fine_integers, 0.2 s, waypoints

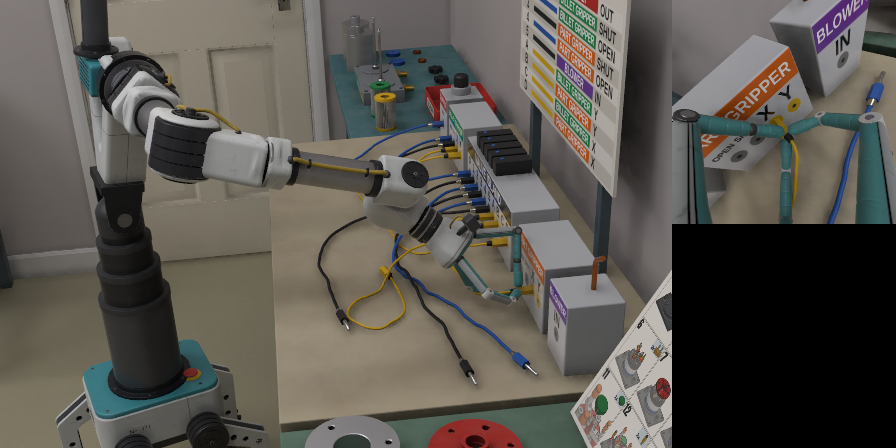R 545 -774 39, 64 -49 -59, -71 -9 -70, 9, tips 0 -6 162, 9 8 166, -11 10 166. Base. Camera -252 -1905 877, 33 83 -45, 91 -40 -6
54522,-77353,3878,-17552,19862,-13296,911,0,-620,16214,896,760,16627,-1113,992,16648,0,0,0

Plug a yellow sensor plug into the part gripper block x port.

55436,-77918,3727,-17574,19863,-13298,0,0,437,15729,-902,-479,15435,890,-548,15359,12,-23,0
